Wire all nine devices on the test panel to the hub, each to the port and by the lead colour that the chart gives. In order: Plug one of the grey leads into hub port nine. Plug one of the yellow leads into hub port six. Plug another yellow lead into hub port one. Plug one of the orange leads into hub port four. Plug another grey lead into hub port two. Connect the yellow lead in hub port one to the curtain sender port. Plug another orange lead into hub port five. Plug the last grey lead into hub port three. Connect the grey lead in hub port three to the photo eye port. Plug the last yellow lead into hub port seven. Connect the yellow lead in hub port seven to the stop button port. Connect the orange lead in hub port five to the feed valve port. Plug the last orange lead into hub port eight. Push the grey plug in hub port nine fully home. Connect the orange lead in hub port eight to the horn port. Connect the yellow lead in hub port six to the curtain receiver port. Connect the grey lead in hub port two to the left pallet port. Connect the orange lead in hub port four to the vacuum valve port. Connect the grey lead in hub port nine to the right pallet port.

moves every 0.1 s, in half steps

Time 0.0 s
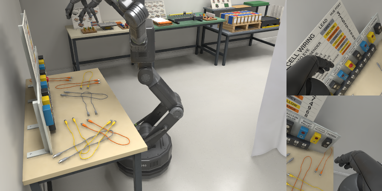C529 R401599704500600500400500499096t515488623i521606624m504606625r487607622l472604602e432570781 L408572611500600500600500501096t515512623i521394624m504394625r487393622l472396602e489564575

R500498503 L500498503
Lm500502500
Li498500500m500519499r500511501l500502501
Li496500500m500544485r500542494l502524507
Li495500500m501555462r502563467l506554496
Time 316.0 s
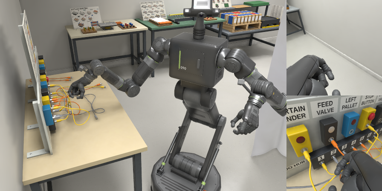C529 R400676556485585449410510542012t517527606i518566607m506543574r490540566l478539559e476685608 L590664463444583505511501599011t517472607i517434608m507457574r490459566l479460559e674669523

R530510535500438503500
R532510534500438503500
R531510532498438504500
R530510530498438504500
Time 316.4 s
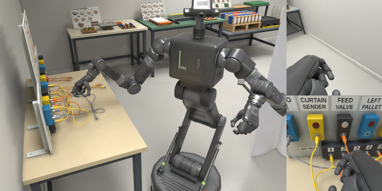C529 R408678564507585447400507499012t517527606i518566607m506543574r490541566l478539559e478687623 L590664463444583505511501599011t517472607i517434608m507457574r490459566l479460559e674669523

R531510529497436502500
R531512529498436501500
R533510528498438501500
R533510525497438502500
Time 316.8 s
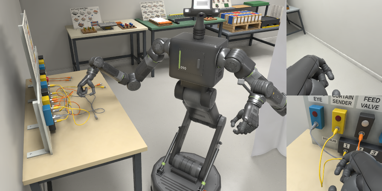C529 R415680570527584454410505456012t517527606i518566607m506543574r490541566l478539559e478686633 L590664463444583505511501599011t517472607i517434608m507457574r490459566l479460559e674669523

R538514529496436501500
R545516534496438501500
R552518537497448500500
R552518534500466500500e519500540
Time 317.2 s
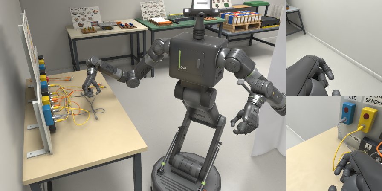C529 R425683578544584467437502423012t517527606i518566607m506543574r490541566l478539559e478684640 L590664463444583505511501599011t517472607i517434608m507457574r490459566l479460559e674669523

R540514525500484500500e521500542
R521506512e512498526
hold
hold
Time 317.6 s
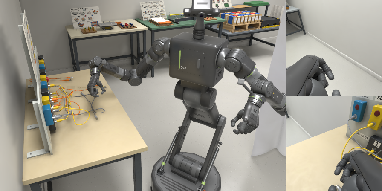C529 R431685581546584470442502418012t517527606i518566607m506543574r490541566l478539559e481684645 L590664463444583505511501599011t517472607i517434608m507457574r490459566l479460559e674669523

hold
hold
hold
R499500496
hold
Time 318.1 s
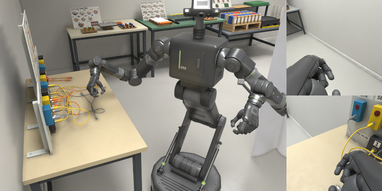C529 R430685581546584470442502418012t517527606i518566607m506543574r490541566l478539559e481684645 L590664463444583505511501599011t517472607i517434608m507457574r490459566l479460559e674669523

hold
R498500497
hold
hold
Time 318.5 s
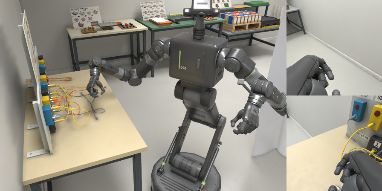C529 R430685581546584470442502418012t517527606i518566607m506543574r490541566l478539559e481684645 L590664463444583505511501599011t517472607i517434608m507457574r490459566l479460559e674669523

B499497500
B496492501
B493485501
B490479501
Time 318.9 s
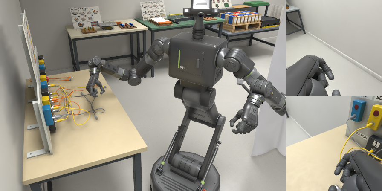C529 R429685583546584470442503418012t517527606i518566607m506543574r490541566l478539559e479684648 L589664465444582505510501599011t517472607i517434608m507457574r490459566l479460559e673669526

B488472501
B485467502
R498500501 B482461503
B480456503
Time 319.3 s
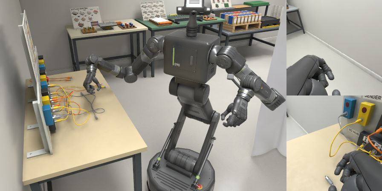C529 R422685595546584470443502418012t517527606i518566607m506543574r490541566l478539559e471684660 L582664479444583505510501599011t517472607i517434608m507457574r490459566l479460559e666669539

B478452503
B476448503
B474443504
B473440504
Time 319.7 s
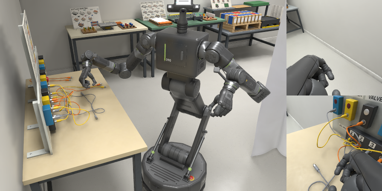C529 R410685614546584471443502418012t517527606i518566607m506543574r490541566l478539559e459684679 L572664499444582504509501600011t517472607i517434608m507457574r490459566l479460559e655669560

B472437504
B470433504
B469432504
B468431504
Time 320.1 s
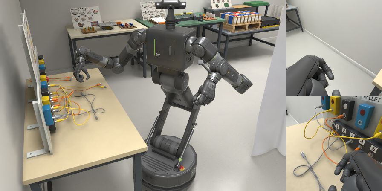C529 R395685638547584471444502417012t517527606i518566607m506543574r490541566l478539559e444684704 L558664525444583503508501600011t517472607i517434608m507457574r490459566l479460559e641669587

B468430504
B469430504
B469431504
B469431505
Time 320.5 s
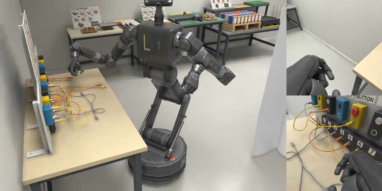C529 R379685664547584472445502416012t517527606i518566607m506543574r490541566l478539559e427684730 L543664553444583503507501600011t517472607i517434608m507457574r490459566l479460559e625669616

B470434505
B471435504
B472438503
B473441503
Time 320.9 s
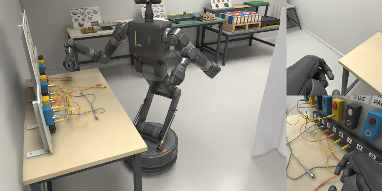C529 R364685687547584472446502416012t517527606i518566607m506543574r490541566l478539559e411684754 L529664578444583502505501600011t517472607i517434608m507457574r490459566l479460559e610669642

B475445504
B477449503
B479453503
B481459502
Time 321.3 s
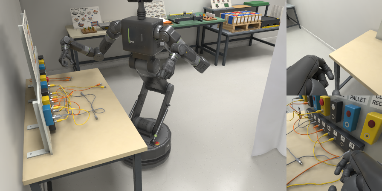C529 R351686706548584473447502415012t517527606i518566607m506543574r490541566l478539559e397684773 L517664599444583501505501600011t517472607i517434608m507457574r490459566l479460559e598669663

B484465503
B486470502
B489476502
B492482501
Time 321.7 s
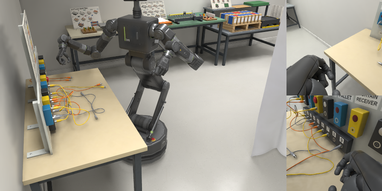C529 R343685717548584473448502415012t517527606i518566607m506543574r490541566l478539559e389684785 L511664611444583501504501600011t517472607i517434608m507457574r490459566l479460559e591669676

B495488501
B497494500
hold
hold
